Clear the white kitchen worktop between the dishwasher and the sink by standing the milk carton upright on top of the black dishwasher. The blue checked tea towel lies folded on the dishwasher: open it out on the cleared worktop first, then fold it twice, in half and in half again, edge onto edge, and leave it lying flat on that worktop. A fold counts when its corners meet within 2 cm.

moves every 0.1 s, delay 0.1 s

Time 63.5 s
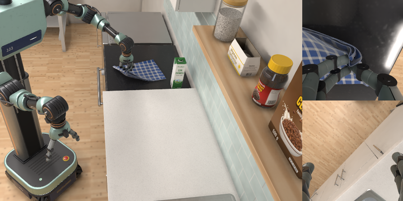C543 R431760445500600500559500581126t500425646i512574647m488574647e370728489 L486813654499598518403504476000t500503645i512488643m488490647e421731685

L504487462493493500500
L509489461492493499500
L513492462492492498500
L517494462491491497500
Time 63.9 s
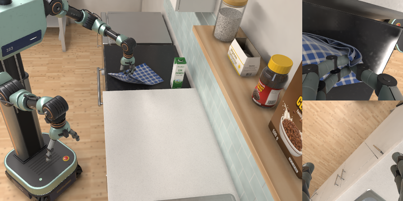C543 R431760445500600500559500581126t500425646i512574647m488574647e370728489 L489808637498600506406501466000t500503645i512488643m488490647e423738677

L519496463491491496500
L520496463491491496500
L520497463492491495500
L519498462492491495500
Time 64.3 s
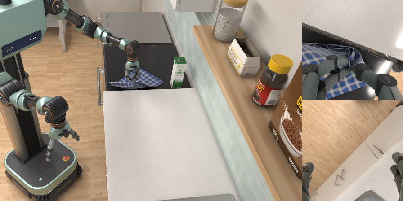C543 R431760445500600500559500581126t500425646i512574647m488574647e370728489 L498806620503600493412499453000t500502645i512488643m488490647e426746665

L518500462493491495500
L518502462493491495500
L518503462494492495500
L518504462494493494500
